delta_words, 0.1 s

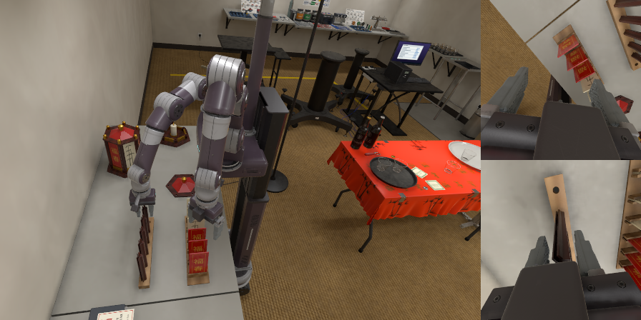R -285 945 740, 0 100 0, 98 0 18, 40. L -23 744 546, 0 100 0, -82 0 57, 94. Base. Camera 1105, 8 63 77, 99 -13 0

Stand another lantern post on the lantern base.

R right 1 down 4 near 1 tipaway 0 L right 0
